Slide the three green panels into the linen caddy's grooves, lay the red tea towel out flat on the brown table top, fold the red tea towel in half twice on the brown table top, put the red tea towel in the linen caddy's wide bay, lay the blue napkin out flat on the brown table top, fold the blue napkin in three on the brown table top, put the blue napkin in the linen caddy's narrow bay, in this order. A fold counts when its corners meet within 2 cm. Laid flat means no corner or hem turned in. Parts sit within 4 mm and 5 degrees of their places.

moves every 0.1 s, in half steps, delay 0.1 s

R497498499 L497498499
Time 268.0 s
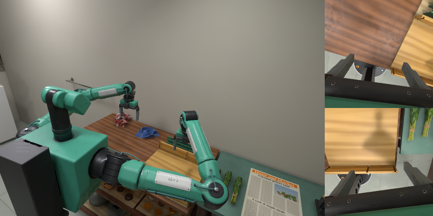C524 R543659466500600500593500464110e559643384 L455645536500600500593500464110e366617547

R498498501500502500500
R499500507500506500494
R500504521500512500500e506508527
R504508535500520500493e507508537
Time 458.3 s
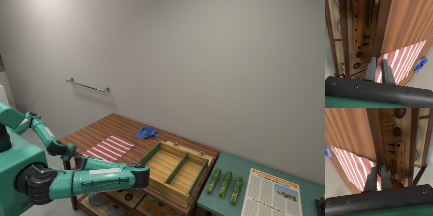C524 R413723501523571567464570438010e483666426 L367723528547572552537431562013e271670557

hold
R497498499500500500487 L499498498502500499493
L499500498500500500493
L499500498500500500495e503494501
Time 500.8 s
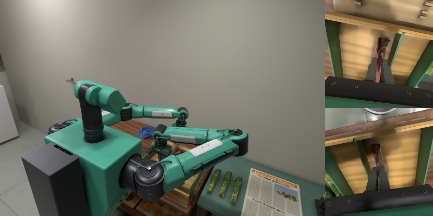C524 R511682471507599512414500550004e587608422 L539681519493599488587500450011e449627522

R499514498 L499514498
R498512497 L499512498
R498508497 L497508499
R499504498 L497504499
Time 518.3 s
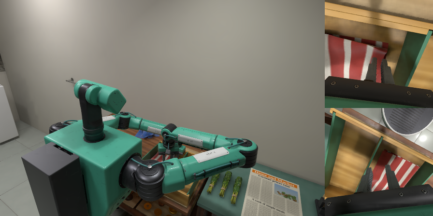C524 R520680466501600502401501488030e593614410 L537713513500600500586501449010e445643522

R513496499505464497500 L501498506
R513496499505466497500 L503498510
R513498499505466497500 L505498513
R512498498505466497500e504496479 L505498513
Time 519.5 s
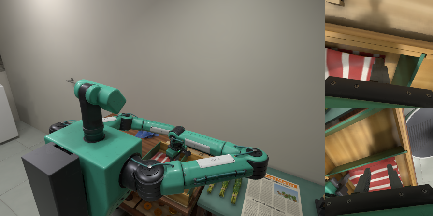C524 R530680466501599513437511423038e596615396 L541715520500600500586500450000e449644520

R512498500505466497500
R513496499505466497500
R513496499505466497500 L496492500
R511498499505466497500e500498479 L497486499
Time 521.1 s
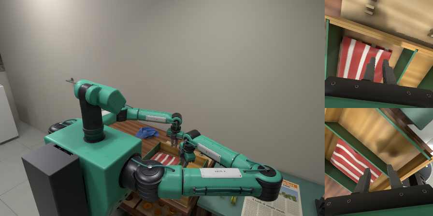C524 R542679466489597523534525410038e598619376 L533692525500600500593500463017e440631528

R505498497502482499500 L485474506500494500500
R502496499502488499497 L489484501500496500500
L494492501
hold
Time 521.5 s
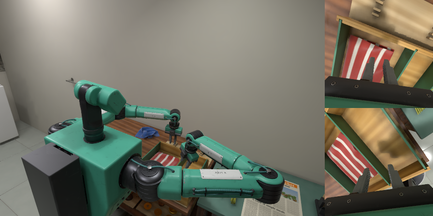C524 R544679466487597523548526416040e598618374 L530686527500600500594500467020e437629529

hold
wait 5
R496498500
L496498500
hold
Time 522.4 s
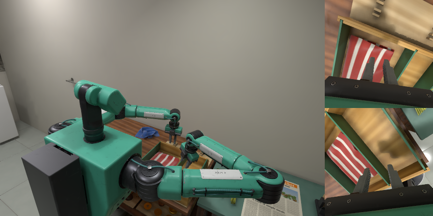C524 R544679466487597522548526416040e598618374 L530686527500600500594500467020e437629529

hold
hold
B500502500
B500510500
B500521500
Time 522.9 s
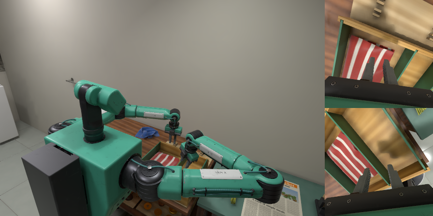C524 R544679466487597523548526416040e598618374 L530686527500600500594500467020e436629530

B500531500
B500541500
B500550499
B500557499
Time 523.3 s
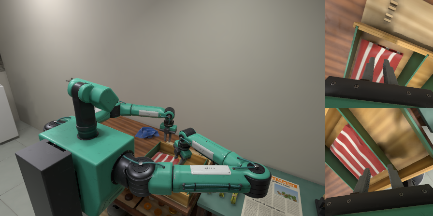C524 R533679472487597523548526416040e587618381 L519686534500600500594500467020e425629536

B500562500
B500566500
B500568500
B500569500
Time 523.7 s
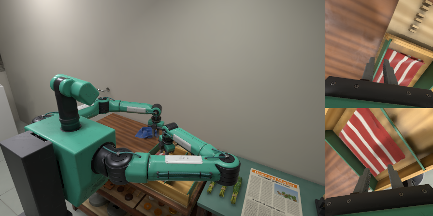C524 R510679485487597523548526416040e565618393 L497686546500600500594500467020e403629549

B500567500
B500564499
B500558500
B500551500
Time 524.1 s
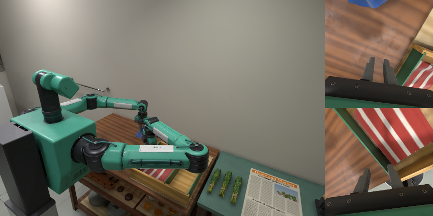C524 R486679499487597522548526416040e540618407 L472686560500600500594500467020e379629563

B500542500
B500533500
B500523500
B500512500
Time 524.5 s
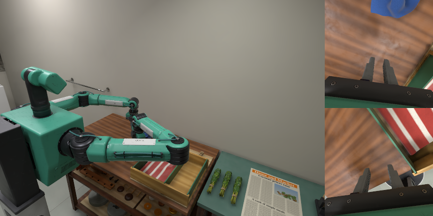C524 R469679509488597522548526416040e524618416 L456686570500600500594500467020e363629572

hold
hold
hold
hold
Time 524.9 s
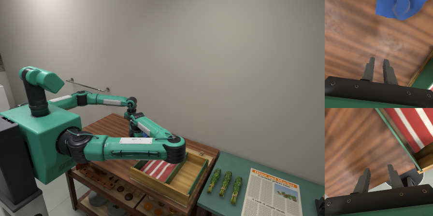C524 R467679510487597523548526416040e521618418 L454686571500600500594500467020e360629574

hold
R498498505 L491498500499496498500
R504500511503500501500 L487498498496494498505
R508504523505500502500 L479498500492488498500
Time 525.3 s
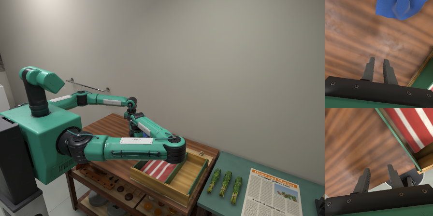C524 R467679510487597523548526416040e521618418 L453686571500600500595500468020e360629574

R513506534506500503500 L469500502489480497500
R519506549509500504500 L460500502485474494500
R523508561511500507500 L455500502484472493500
R528510569513500506500 L455500505485470494500
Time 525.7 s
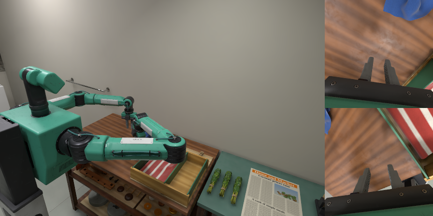C524 R471681519484595528547532418040e521620422 L447686571504600491598494484025e349632579

R532512574516500507500e500510532 L455500502484470495505
R533512575516500507500 L455500502483472494500
R534510577516500507500 L455498502483472494500
R532510576516500507500 L455498502483470494500
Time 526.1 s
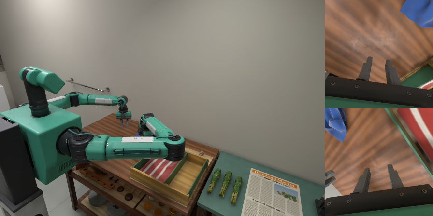C524 R478683533479591536545542421040e521622427 L439687572511598483599490504030e339635582

R532510576516500507500 L455498505484470495500
R532510576514500508500 L455498505484472495500
R532512576514500508503e494518550 L456500504483472494500
R531514579516502507500 L456498504484470493504
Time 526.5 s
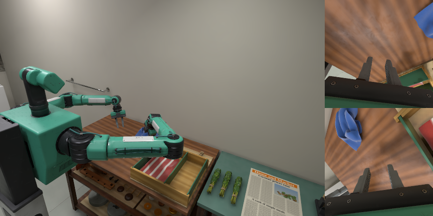C524 R485686550474585545543552426040e521627435 L430687573519595474596488526030e326639584

R530516577516502507496 L456498504485470494503
R526520575516500507500 L457498506483472494500
R524526574516498507500 L457498506483472494500
R519532574516498507500 L457500506484470495500
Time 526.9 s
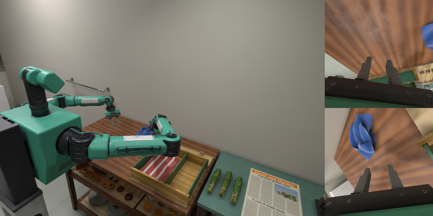C524 R492690567469578554539562432038e519632445 L421686574530590469587488548033e311643584

R517534575517498509500 L456498504483470494504
R518534572517498509500 L456498504484472493500
R517534571516500507503 L457498506484472493500
R515534567516500507500 L458498508484470495500
